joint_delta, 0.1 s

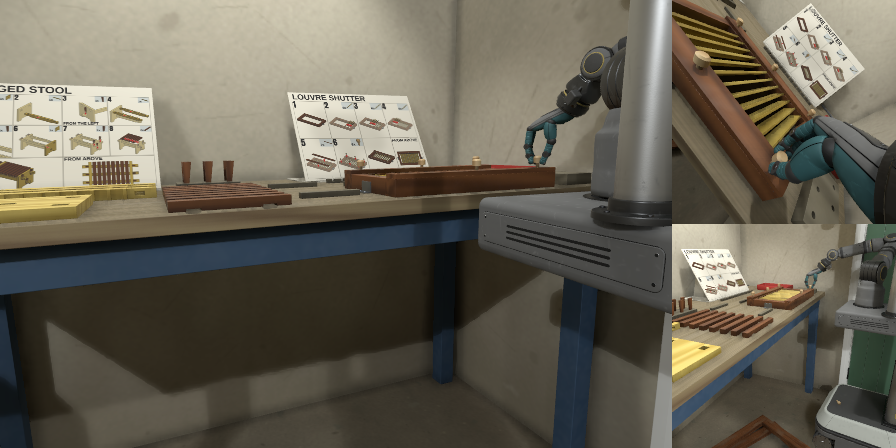R joints 111 60 93 126 -59 35 -5, 424 -144 863, 5 3 -100, 96 26 6, 11, tips 13 30 105, 18 54 106, 3 53 106. Torso joints 456. Base. Camera -389 582 893, 94 -29 -17, -30 -95 -2

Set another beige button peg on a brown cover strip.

R499500498500499499500501t500499500 B500500500
